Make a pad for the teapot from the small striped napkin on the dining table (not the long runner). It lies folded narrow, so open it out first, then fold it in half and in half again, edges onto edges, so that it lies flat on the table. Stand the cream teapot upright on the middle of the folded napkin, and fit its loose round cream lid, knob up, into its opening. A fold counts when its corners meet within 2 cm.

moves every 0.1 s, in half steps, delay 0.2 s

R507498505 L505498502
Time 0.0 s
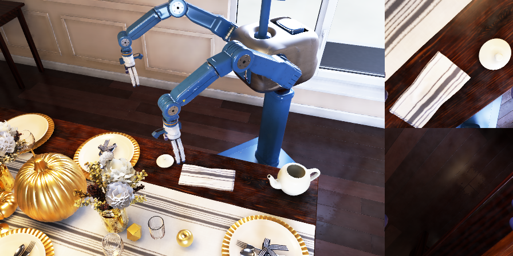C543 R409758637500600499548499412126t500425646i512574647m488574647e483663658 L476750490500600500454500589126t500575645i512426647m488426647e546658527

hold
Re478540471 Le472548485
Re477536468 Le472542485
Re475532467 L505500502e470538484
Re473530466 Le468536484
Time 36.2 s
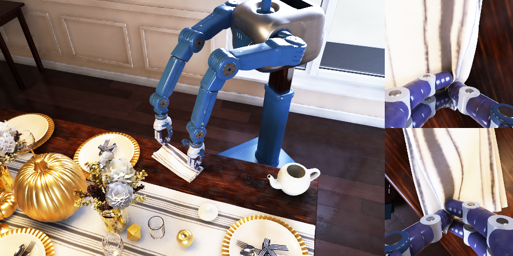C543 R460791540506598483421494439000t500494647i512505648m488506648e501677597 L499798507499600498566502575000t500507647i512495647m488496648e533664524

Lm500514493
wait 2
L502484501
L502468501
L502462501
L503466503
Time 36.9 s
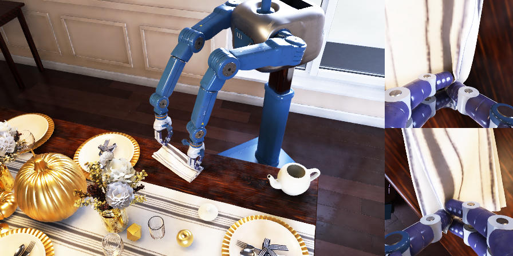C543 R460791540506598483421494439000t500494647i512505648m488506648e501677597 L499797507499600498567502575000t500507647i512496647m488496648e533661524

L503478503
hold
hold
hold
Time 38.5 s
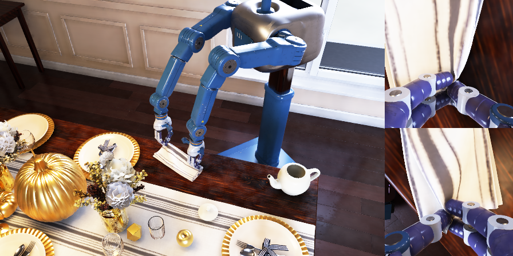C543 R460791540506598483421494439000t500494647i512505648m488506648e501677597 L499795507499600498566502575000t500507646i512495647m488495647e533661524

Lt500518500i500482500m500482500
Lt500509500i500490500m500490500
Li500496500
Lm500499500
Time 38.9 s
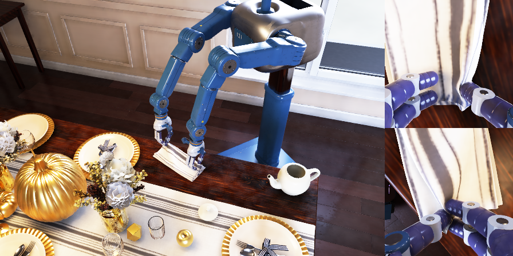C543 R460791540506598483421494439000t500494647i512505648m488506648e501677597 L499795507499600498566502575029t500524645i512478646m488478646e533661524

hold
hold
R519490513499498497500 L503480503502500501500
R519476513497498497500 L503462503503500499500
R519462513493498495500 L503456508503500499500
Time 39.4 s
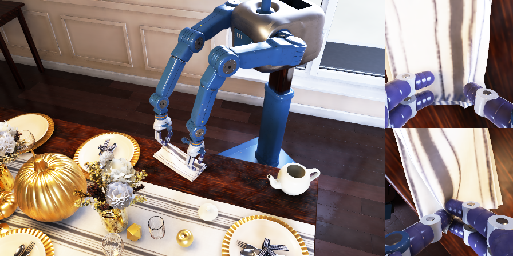C543 R460790540506598483421494439000t500494647i512505648m488506648e501676597 L499794507499600499566502575031t500524645i512477646m488477647e533660524

R523456517492496492500 L504464515504500500500
R527450523491492491500 L505474519
R528448526488490493500 L504480521504500502500
R524452519487492494500 L504486521504500502500
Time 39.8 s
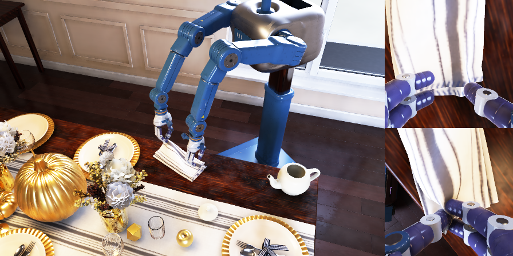C543 R462783542509597479422494437000t500494647i512505648m488506648e502665597 L499787509499600501566500575031t500524645i512477646m488477647e534653526

R520460515489494495500 L505488519504500502500
R516476509 L503494512
hold
hold
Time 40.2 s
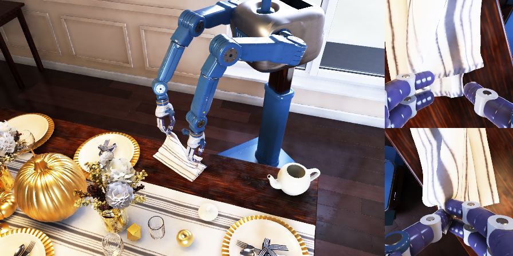C543 R465775546512595472425491434000t500494647i512505648m488506648e502655598 L500785512498600503566499575031t500524645i512477646m488477647e534651528

hold
hold
hold
hold
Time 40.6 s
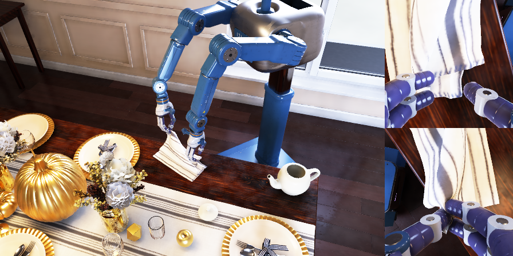C543 R465775546513595473425491434000t500494647i512505648m488506648e502655598 L500785512498600503566499575031t500524645i512477646m488477647e534651528

hold
hold
hold
L507506523501492498500t500498500i500501500m500502500
L514518543502484496500t500494498i500504499m500504499
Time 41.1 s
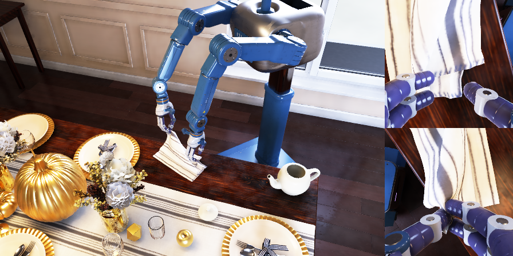C543 R465775546513595473425491434000t500494647i512505648m488506648e502655598 L500785513498600503566499575031t500524645i512477646m488477647e534651528

L517524556502482496500t500498500i500501500m500502500
L515524559502480496500t500501500m500499500
L515524555501482498500m500499501
L517526547503486499500
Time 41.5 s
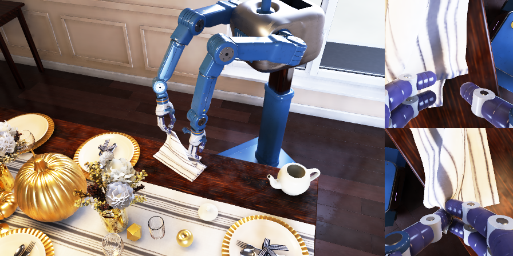C543 R465774546513595473425491434000t500494647i512505648m488506648e502655598 L502790522501600503556497583026t500521645i512479646m488479646e531654535

L510526531503492499500
L506524516503496499500
L506524507502498501500
L505520504
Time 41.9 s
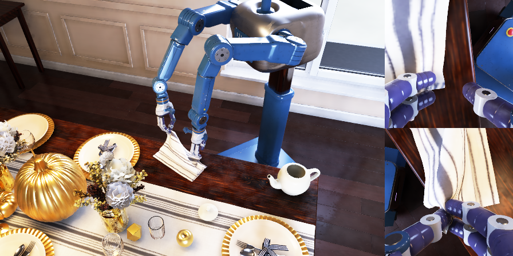C543 R465774546513595473425491434000t500494647i512505648m488506648e502655598 L504796528503600504550496587028t500523645i512478646m488478647e529659539

L511512514502500501500
L521502522
L527498527503500499500m500499500
L527498527
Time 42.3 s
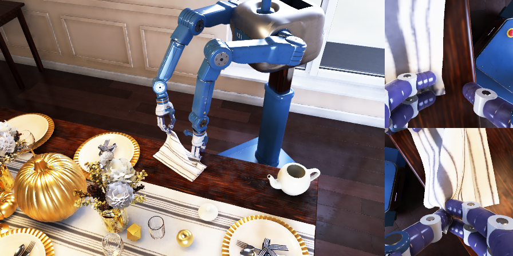C543 R465774546513595473425491434000t500494647i512505648m488506648e502655598 L506799529502600503549496587028t500523645i512478646m488479647e528661539

L525498527
L524496526504500500500
L518484519
L507472510
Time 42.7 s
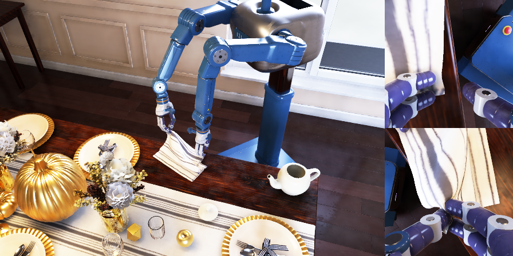C543 R465775546513595473425491434000t500494647i512505648m488506648e502656598 L510799533504600504549495587028t500523645i512478646m488478646e528661542

L491468496499500502500
L479472484496502505500
L476478481
L479482482498500504500
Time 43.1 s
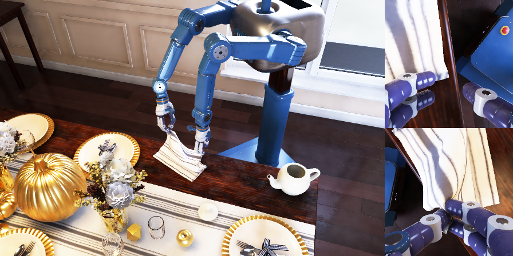C543 R465774546513595473425491434000t500494647i512505648m488506648e502655598 L506793530502600502549497587029t500523645i512478646m488478647e528656542

L489488491
L499494502499500502500
hold
L505496509
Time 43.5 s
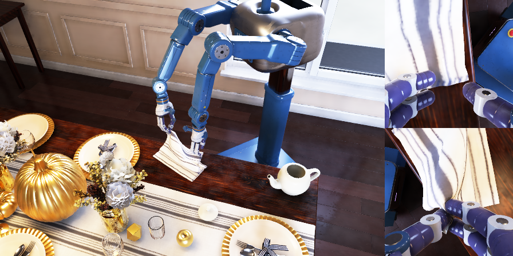C543 R465775546513595473425491434000t500494647i512505648m488506648e502655598 L504792527501600501549498587029t500523645i512478646m488478647e529655541

L503498508502498501500
L501506507499486502500
L499516508499474502500
L497520507498468504500
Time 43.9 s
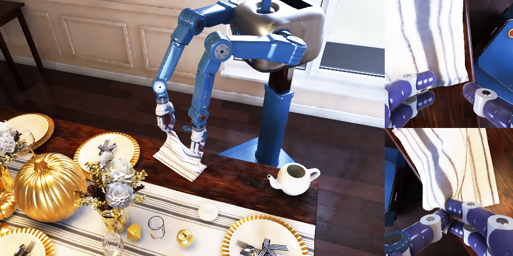C543 R465774546513595473425491434000t500494647i512505648m488506648e502655598 L503793528501600500543499590029t500523645i512478646m488478647e529656541

L497522507498468504500
L499522506499478502500
L500518504
hold
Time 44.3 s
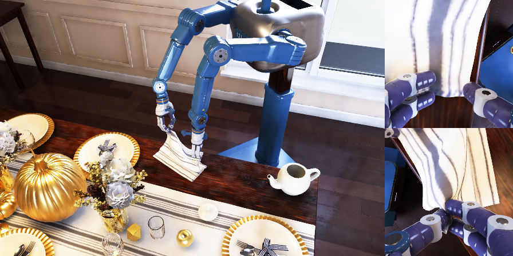C543 R465774546513595473425491434000t500494647i512505648m488506648e502655598 L502799528500600499525501597029t500523645i512478646m488478647e528661541

L504500506
L504500506
hold
Lt500500501
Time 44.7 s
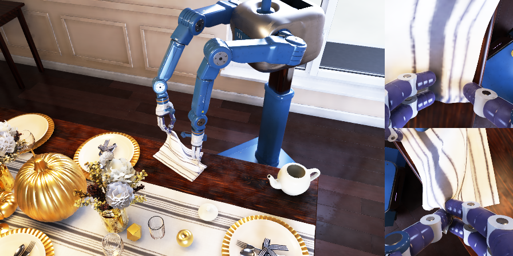C543 R465774546513595473425491434000t500494647i512505648m488506648e502655598 L502799528500600499525501597028t500523645i512478646m488478646e528662540

hold
Lt500496500i500504500m500505500
Lt500495500
Li500504500
Lt500496500i500504500m500505500
Lt500496500i500504500m500505500
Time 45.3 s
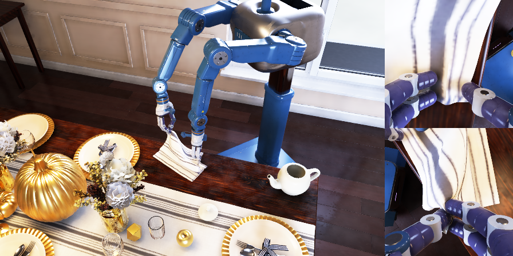C543 R465774546513595473425491434000t500494647i512505648m488506648e502656598 L502799528500600499525501597022t500520645i512481646m488481646e528662540

Lt500496500i500504500
Lt500496500i500504500m500505500
Lt500496500i500504500m500505500
L504500506t500496500i500504500
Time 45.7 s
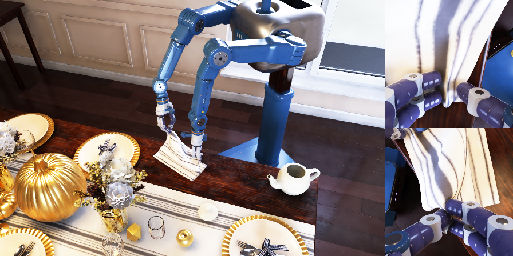C543 R465774546513595473425491434000t500494647i512505648m488506648e502655598 L502799528500600499525501597012t500515645i512486646m488487646e528662540

Li500504500m500505500
Lt500496500i500504500m500504500
Li500504500m500504500
Lt500497500i500499500m500504500
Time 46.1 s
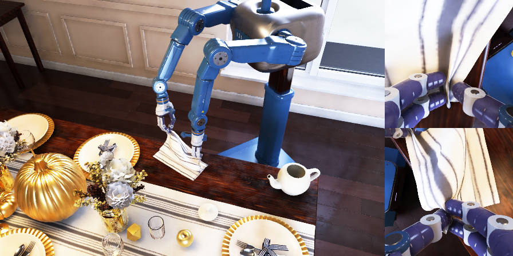C543 R465774546513595473425491434000t500494647i512505648m488506648e502655598 L502799528500600499525501597002t500510645i512490646m488492646e528662540

Lt500497501m500504501
Lt500497501m500504501
Lt500496500m500505500
Lt500495500m500502500
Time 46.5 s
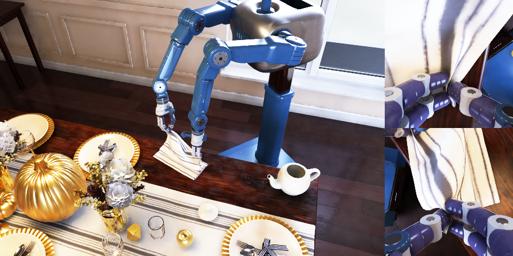C543 R465774546513595473425491434000t500494647i512505648m488506648e502655598 L502799528500600499525501597000t500508645i512490646m488495647e528662540

Lt500498499m500503499
Lt500493497i500504499m500507497
Lt500488494i500508497m500511495
Lt500486493i500510496m500513494
hold
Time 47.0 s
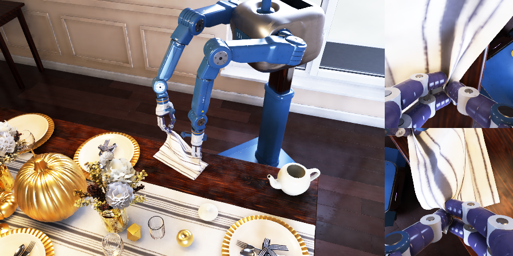C543 R466774546513595473425491434000t500494647i512505648m488506648e502656598 L502799528500600499525501597000t500506646i512492645m488496647e528662540

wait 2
Li500505498
hold
L504490506
L506472507
L503456508
L505450509
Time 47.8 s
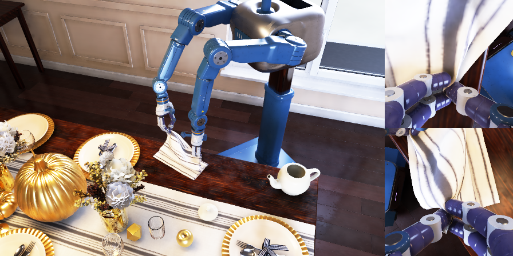C543 R465775546513595473425491434000t500494647i512505648m488506648e502656598 L502798528500600499525501597000t500505645i512494645m488496647e528660541

L505462509
hold
L504494506
hold
